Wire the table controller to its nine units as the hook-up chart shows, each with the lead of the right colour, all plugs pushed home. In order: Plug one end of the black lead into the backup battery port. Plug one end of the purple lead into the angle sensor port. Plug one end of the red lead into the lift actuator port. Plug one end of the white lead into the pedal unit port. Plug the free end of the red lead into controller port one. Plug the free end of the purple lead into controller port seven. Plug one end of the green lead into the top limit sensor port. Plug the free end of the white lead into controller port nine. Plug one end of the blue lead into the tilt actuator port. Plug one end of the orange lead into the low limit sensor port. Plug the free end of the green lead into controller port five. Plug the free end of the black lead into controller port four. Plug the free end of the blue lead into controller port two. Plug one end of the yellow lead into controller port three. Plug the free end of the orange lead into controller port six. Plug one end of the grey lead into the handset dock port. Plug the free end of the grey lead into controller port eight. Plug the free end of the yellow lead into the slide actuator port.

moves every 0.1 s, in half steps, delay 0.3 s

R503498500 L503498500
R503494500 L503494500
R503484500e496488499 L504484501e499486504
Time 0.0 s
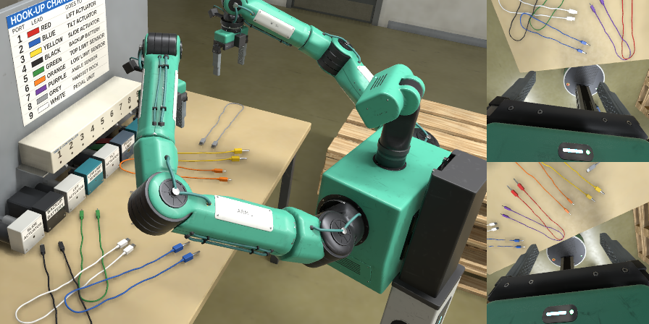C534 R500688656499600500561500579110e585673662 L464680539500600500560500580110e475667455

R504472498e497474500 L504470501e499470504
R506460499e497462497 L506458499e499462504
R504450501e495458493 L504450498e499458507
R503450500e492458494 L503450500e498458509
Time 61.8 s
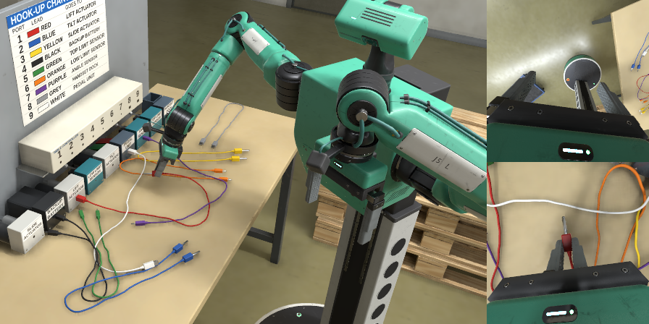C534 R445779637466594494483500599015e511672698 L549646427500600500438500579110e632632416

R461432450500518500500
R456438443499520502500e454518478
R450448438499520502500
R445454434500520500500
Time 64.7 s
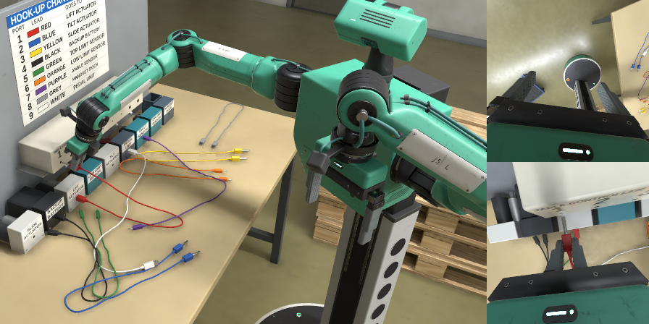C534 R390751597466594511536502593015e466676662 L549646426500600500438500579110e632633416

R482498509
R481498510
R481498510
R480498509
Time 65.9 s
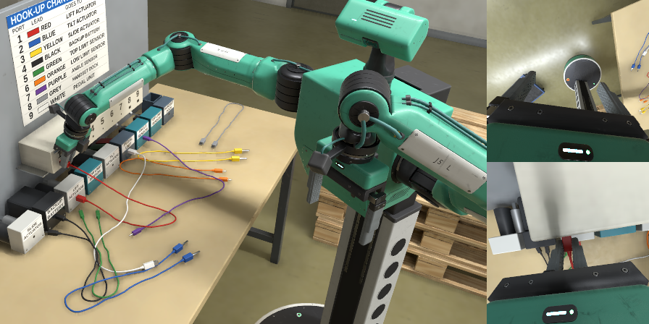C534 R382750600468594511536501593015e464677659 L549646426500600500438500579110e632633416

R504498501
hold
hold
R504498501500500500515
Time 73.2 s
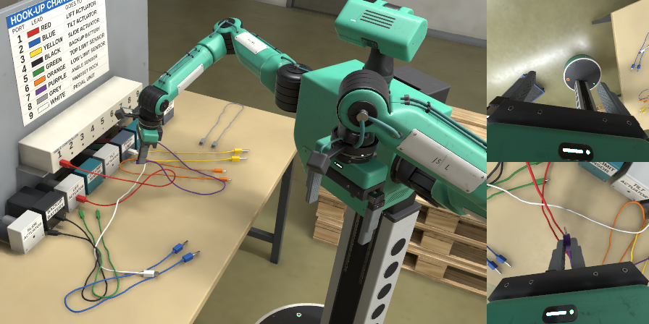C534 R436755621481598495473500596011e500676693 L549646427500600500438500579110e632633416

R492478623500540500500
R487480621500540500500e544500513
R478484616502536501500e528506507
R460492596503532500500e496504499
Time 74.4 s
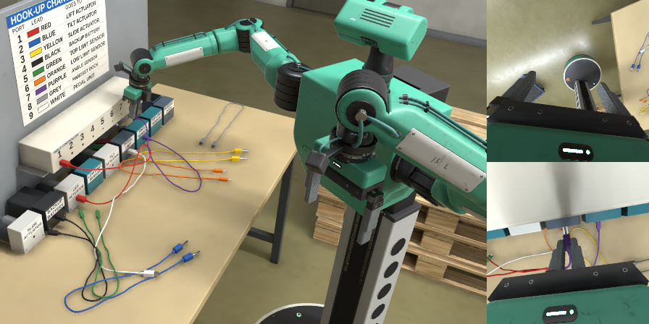C534 R419750678482598507536500593011e517676700 L549646427500600500438500579110e632632416

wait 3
R504496498
hold
hold
R503498500
hold
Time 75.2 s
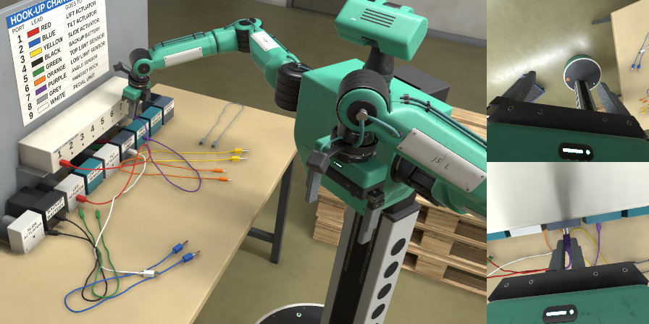C534 R419750678482598507535500594011e516676700 L549646427500600500438500579110e632632416

R500498500
R493498502498502499500
R490498502
R490498502497500500500
R492496504
R492496506500500500500
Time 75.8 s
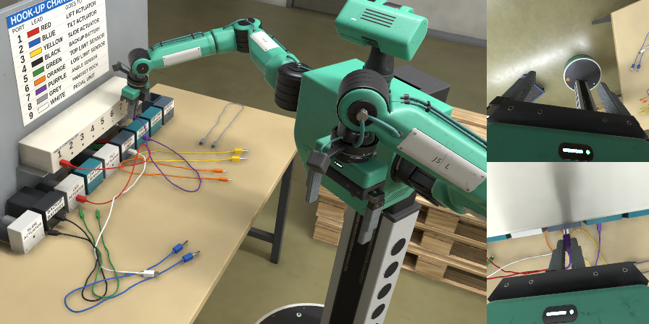C534 R417750678482598506536500593011e515676700 L549646427500600500438500579110e632632416

R491496505
R489496504
R488498505
R486498507
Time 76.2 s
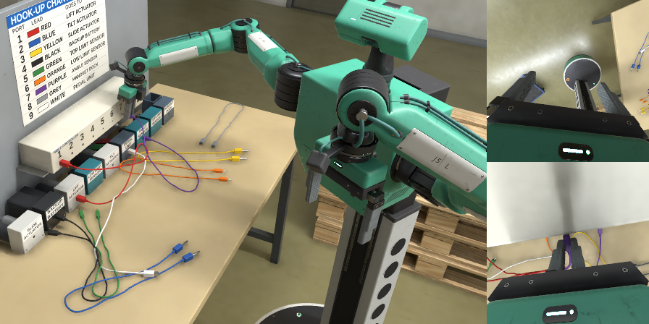C534 R415750679483598505536501593011e513676699 L549646427500600500438500579110e632632416

R486498507
R486498507
R488498505
hold
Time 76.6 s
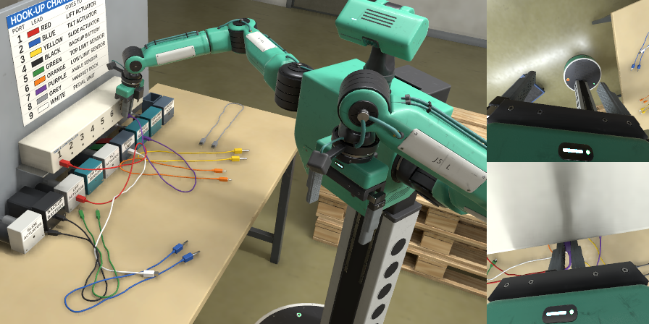C534 R413750680484599505536501593011e511676698 L549646426500600500438500579110e632632416

R497498503
R502498501
R506498499
hold
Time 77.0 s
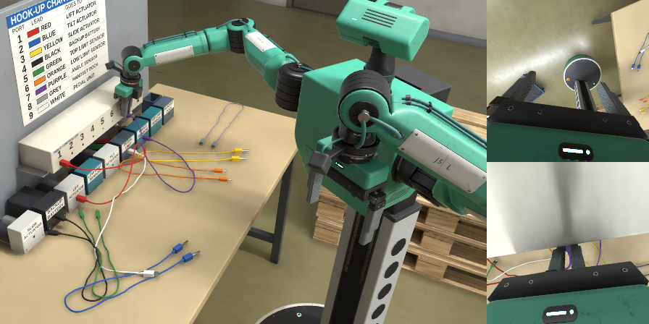C534 R412750680484599505536501593011e510676698 L549646426500600500438500579110e632632416

hold
hold
hold
R506498499500500500514
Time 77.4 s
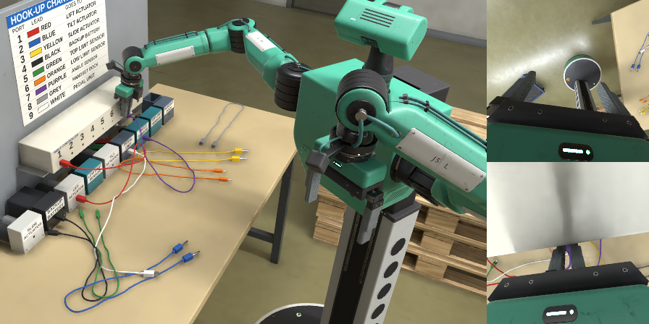C534 R412750680482598506536501593011e511676698 L548646427500600500438500579110e632632416

R506498499500500500513
hold
hold
R507486498
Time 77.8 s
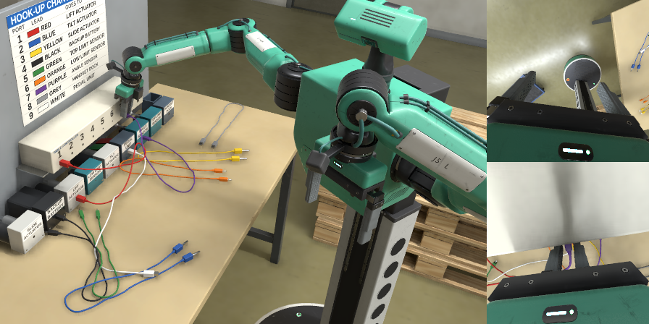C534 R413750680482598506536501593024e511676698 L549646427500600500438500579110e632633416

R515464494
R529450474e524502509
R538448441500500503500e524502509
R541462409502500504500e510502503
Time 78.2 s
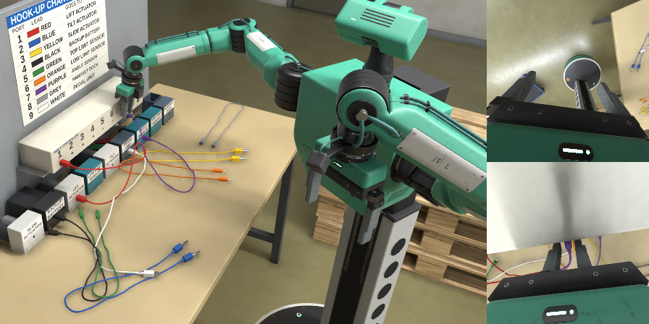C534 R413748680482598506536501593024e512676698 L548646427500600500438500579110e632632416

R536486387e490502497
R527504375500498503504
R520512374502498504500
R516516373502500504500
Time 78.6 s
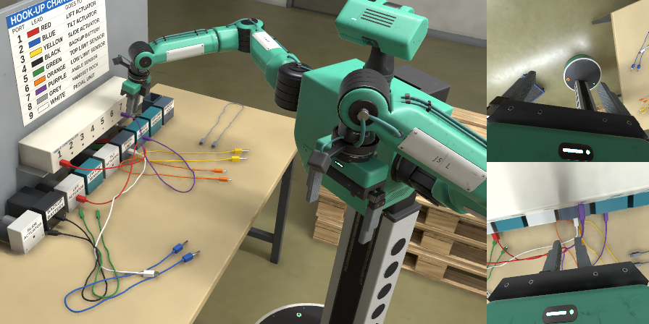C534 R421739665480598507536501593024e516676700 L549646427500600500438500579110e632632416

R513518374500500503500
R511520372500498503500
R507520374502498504500
R504520374501498506500
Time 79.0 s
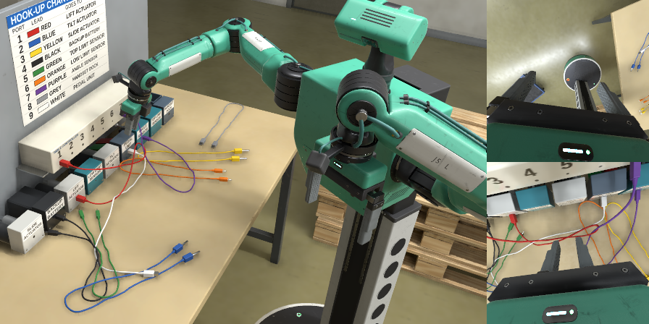C534 R425743633477597508536501593028e502675694 L549646427500600500438500579110e632632416

R504522374
R504522374500500503500
R504520374502500504500e408506404
R506520373501498506500e414504396
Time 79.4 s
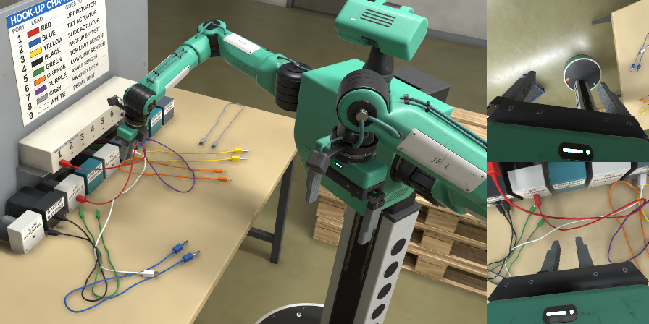C534 R425747608474596509535501594028e487675685 L549646426500600500438500579110e632632416

R506520373501498506500
R504520374501498506500
R504522374502498504500
R503520379502500504500e449516376
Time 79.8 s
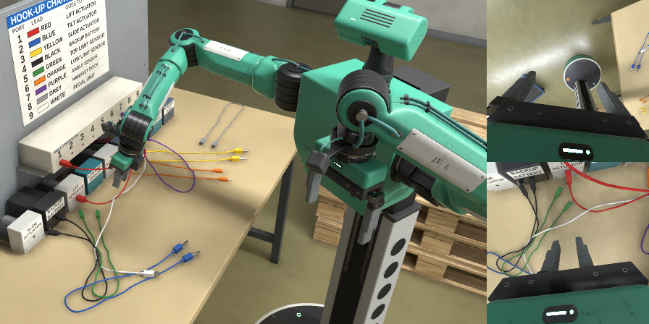C534 R426753580471595510534500594028e468677664 L549646426500600500438500579110e632632416

R504520382501500506500e461514377
R504516397499498504500e472510395
R504512423
R504506454
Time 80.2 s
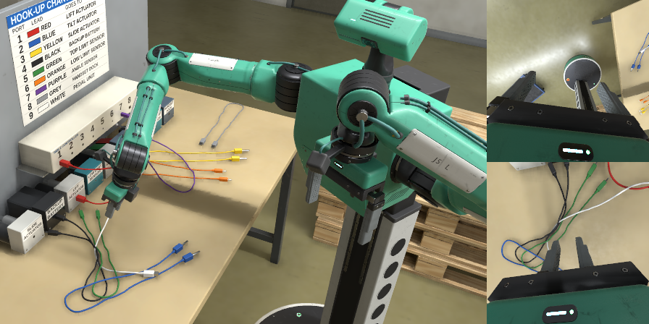C534 R426758552469594512534500594028e454680638 L549646426500600500438500579110e632632416

R502502481
hold
hold
hold
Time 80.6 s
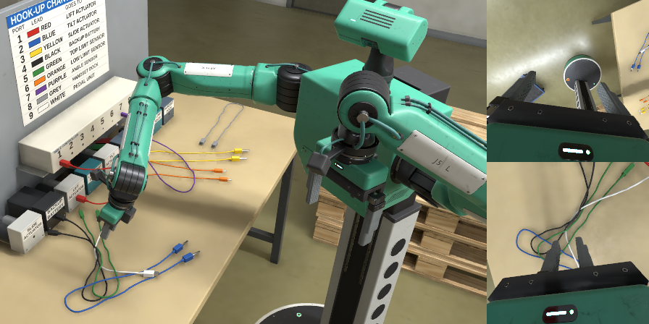C534 R426761537467594511533500594028e450682621 L549646426500600500438500579110e632633416

hold
hold
R501498506
hold
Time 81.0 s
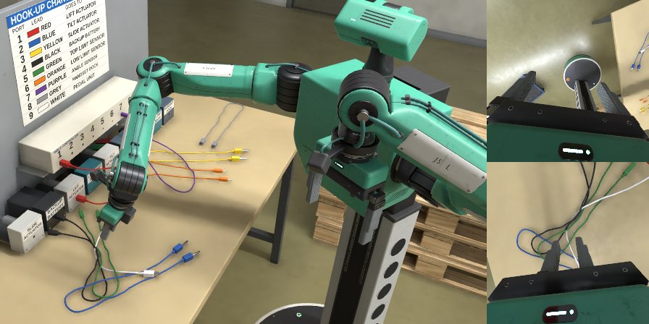C534 R426761537467594511533501594028e450682620 L549646426500600500438500579110e632633416

hold
hold
R502498501502500501500
hold
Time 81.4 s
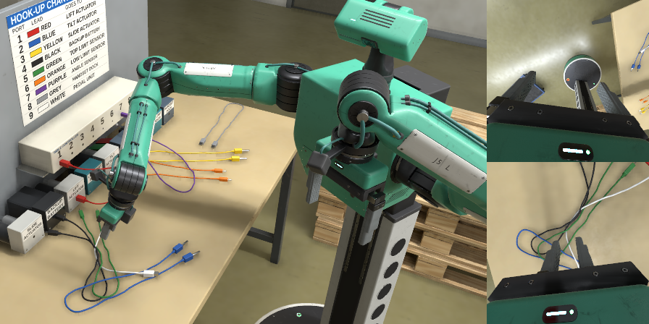C534 R426761537467594511533501594028e450682621 L549646426500600500438500579110e632633416

B502502495
B504506485
R500500500 B507510473
B511513463
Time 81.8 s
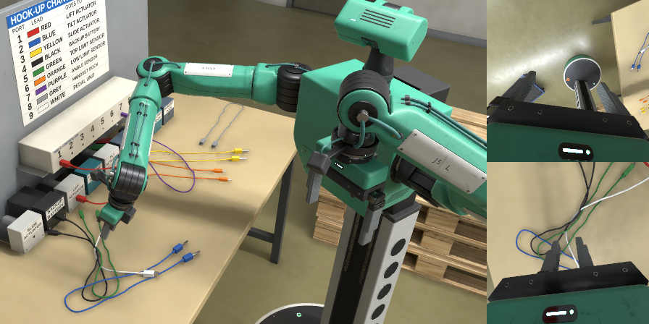C534 R426761537467594512533500594028e450682620 L549646426500600500438500579110e632633416

B514517454
B516520445
B519523437
B520524432
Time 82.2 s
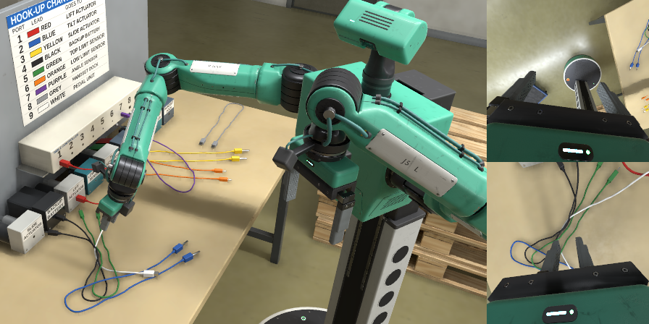C534 R424761548468594515542500591028e454682626 L536646426500600500446500584110e620633409

B522526427
B523527424
B523527423
B523526424
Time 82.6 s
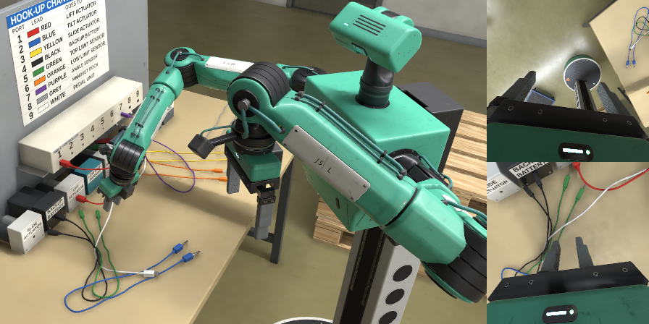C534 R423761570472594521559500581028e467682640 L508646428500600500464500593110e589633395

B522526426
B521525429
B519523434
B517521441
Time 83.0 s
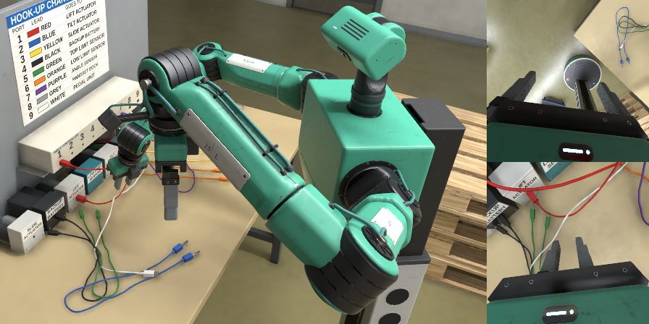C534 R427761596477594527576500564028e487682654 L476646438500600500487500599110e548633387

B515518450
B512515459
B509511469
B506507480
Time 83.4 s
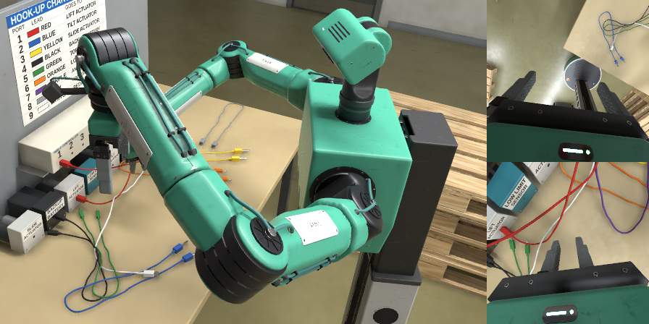C534 R436761618483594531588500547028e509682663 L451646453500600500508500600110e505632389

B503504491
hold
hold
hold
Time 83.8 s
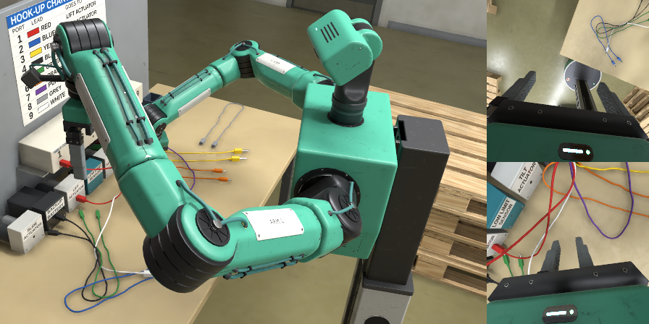C534 R439761624485594532591500541028e516682664 L443646459500600500514500599110e494632391

hold
R487502484
R474506466502502501500
R460508444504504501500
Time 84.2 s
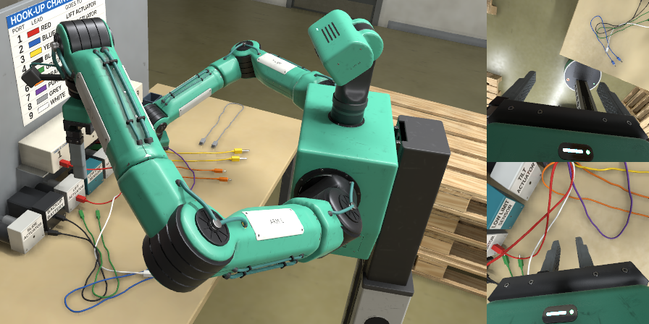C534 R440761624485594532591500541028e516682664 L444646459500600500515500599110e493633391

R449510433506506502500
R443512425506508505500e424516422
R440516425505506504500e426514416
R435520431506506502500
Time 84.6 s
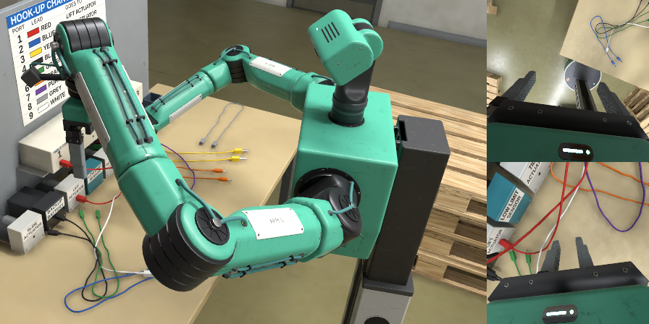C534 R432763615486593534592500539028e508684658 L443646459500600500515500599110e493633391

R430526440507506504500
R424534451506506505500
R422540462505506504500
R425544475505506504500e460534397
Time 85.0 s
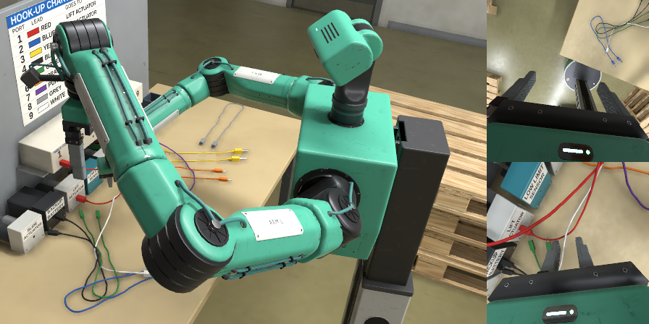C534 R417767599486591539594500533028e493688640 L443646458500600500515500599110e493633391

R430542487505504504500e467532398
R445530494503502503500
R467520496
R486510501500500503500
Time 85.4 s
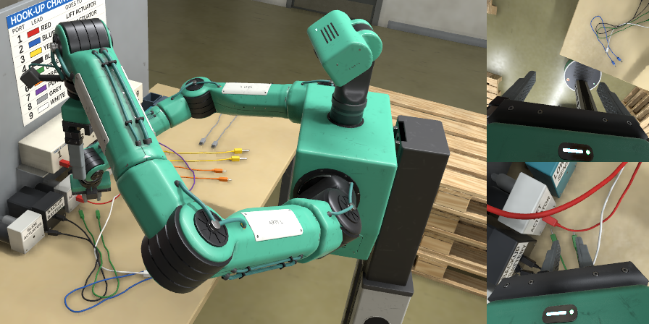C534 R400777591487589544596500528028e482695619 L443646458500600500515500599110e493633391

hold
R502498504
hold
hold
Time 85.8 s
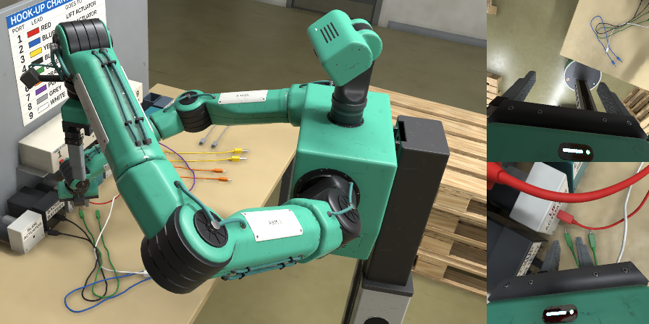C534 R393781590487589545596500527028e479700606 L443646458500600500515500599110e493632391

R502506504500494500500
R501516506500490500500
R501522506500484500500
R501526506502480501500
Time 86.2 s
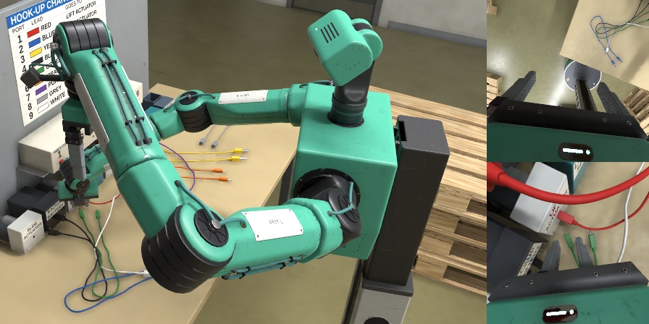C534 R393782590486588544596500529028e479700606 L443646458500600500515500599110e493632391

R502526504500482503500
R503526503499486502500
R504522501
R503516500500498500500
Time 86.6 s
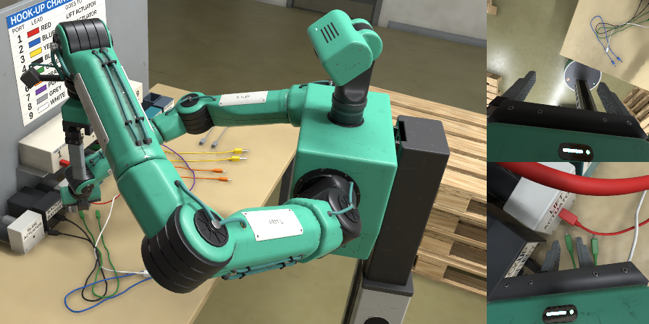C534 R393788591480588543591501541028e480703608 L443646458500600500515500599110e493632391

R503506500
hold
R503498503
R502498501500500500472
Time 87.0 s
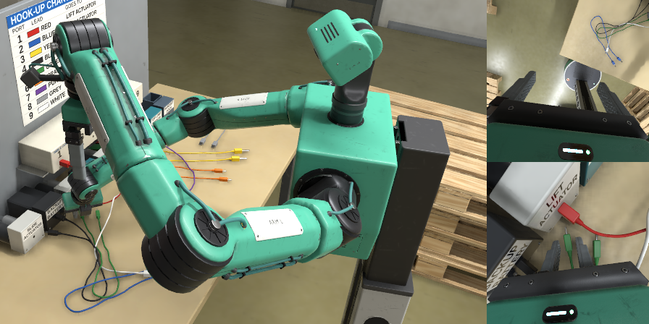C534 R393792591479588542590501544028e481705608 L443646458500600500515500599110e493632391

R502498501
hold
hold
R503494503
R503478503
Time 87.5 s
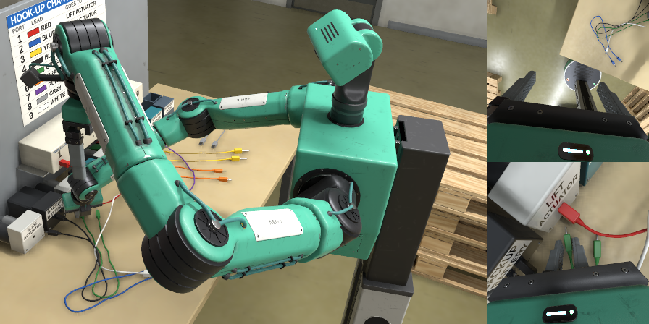C534 R393792591479588542590501544011e481705607 L443646458500600500515500599110e493632391

R503460500
R503448500e496468512
R503448503
R503466503
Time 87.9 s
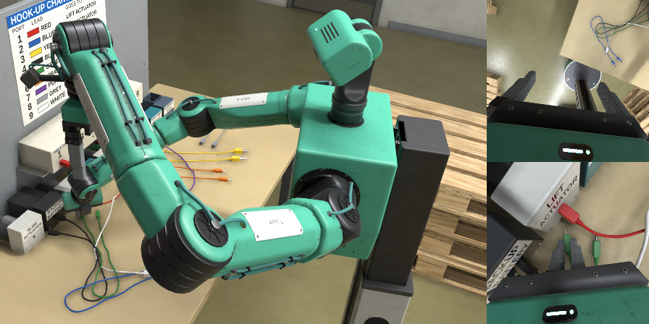C534 R393789591478588542590501544011e481703609 L443646458500600500515500599110e493632391

R503488503
hold
hold
hold
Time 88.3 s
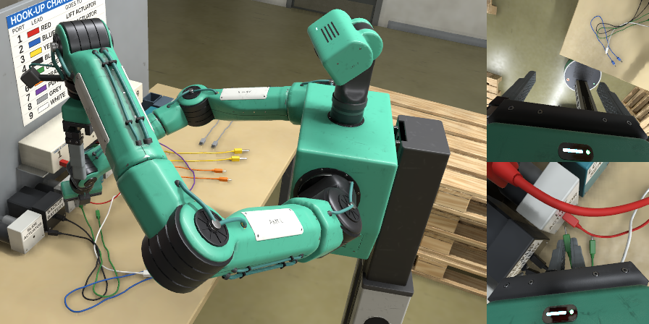C534 R393781591479588542590501544011e480698612 L443646458500600500515500599110e493632391

hold
R505498504
hold
hold
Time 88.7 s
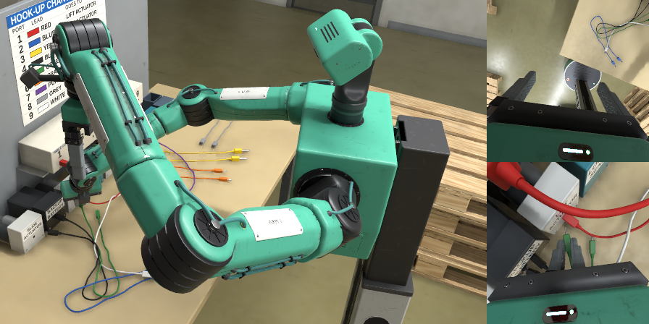C534 R393780591479588542590501544011e480698612 L443646458500600500515500599110e493632391

hold
hold
hold
R503498503
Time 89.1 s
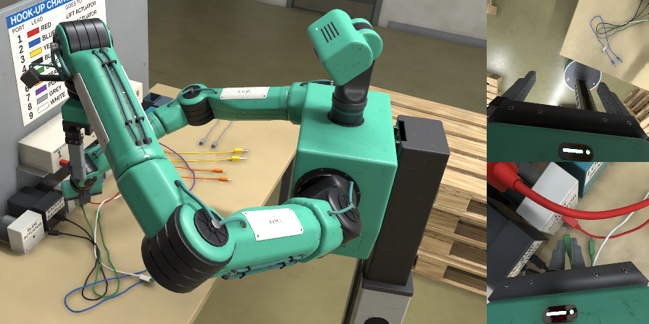C534 R393780592479588542590501544011e480698612 L443646458500600500515500599110e493632391

R512492502
R528478497500498500500
R553462492500494500500
R580446488498492499500e520460570
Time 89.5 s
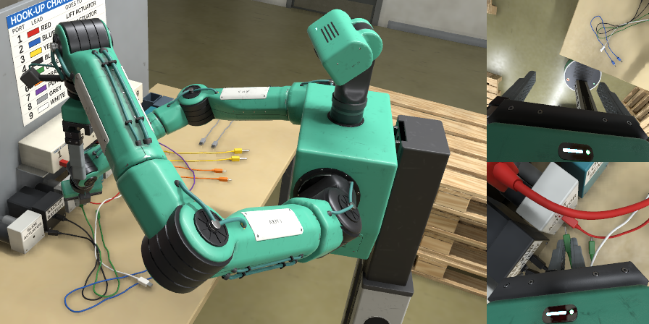C534 R394780592479588542590501544011e481698614 L443646458500600500515500599110e493632391

R595434485498490499500e523454570
R602428483498490499500e526456566
R605428482498490499500e527456558
R609428483501490498500
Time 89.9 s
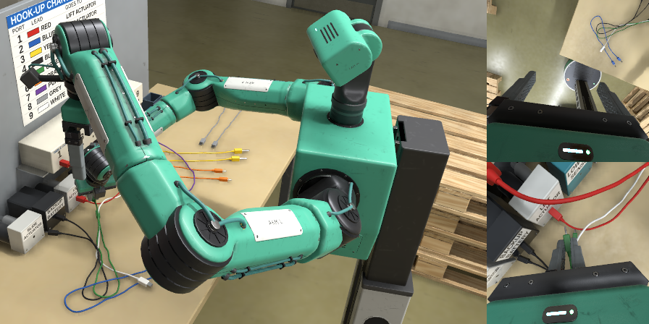C534 R406771589476588541587501549011e484692624 L443646458500600500515500599110e493633391

R608426490501490498500
R608428503500488497500e538460554
R608436523500488497500e549460563
R604444546500490497500e565470572
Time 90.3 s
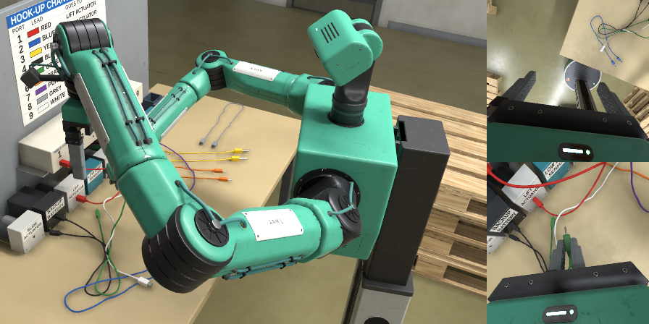C534 R429755585472588538582502557011e491682639 L443646458500600500515500599110e493633391

R597456571501490498500e587476586
R583468591500488500500e605480586
R570482607498488499500e625488587
R558490615500490497500e638496581
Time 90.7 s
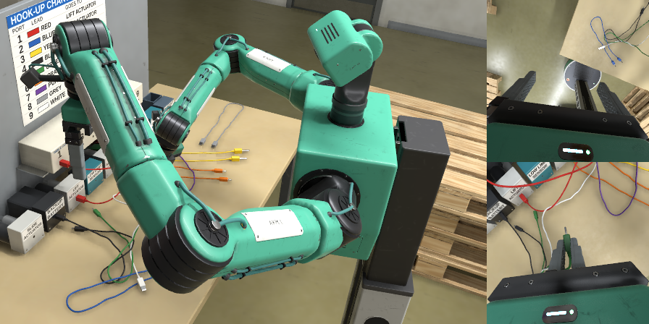C534 R454740594468588535576502565011e508673659 L443646458500600500515500599110e493632391

R550494619500490500500
R549500617500488500500
R548498619500488500500
R546498618502488501500
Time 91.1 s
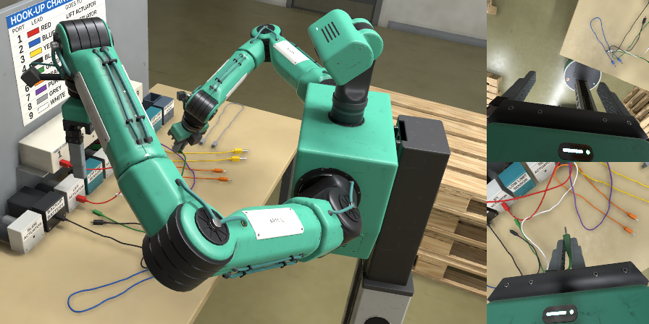C534 R466738616466588532571502571011e530671673 L444646459500600500515500599110e493632391

R542502619502488501500
R538506621500490500500
R528514621500490500500
R512524621502488501500
